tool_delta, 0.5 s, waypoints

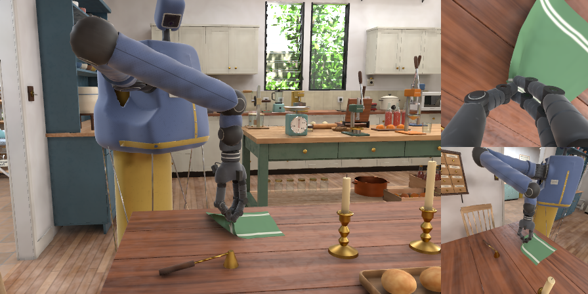R 31 400 1136, 0 100 -1, 78 1 63, 0, tips 0 -5 176, 15 7 178, -15 1 177. Camera 464, 0 16 99, 100 0 0

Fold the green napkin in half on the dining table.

R471535490501501540500t500521489i500483492m500486492
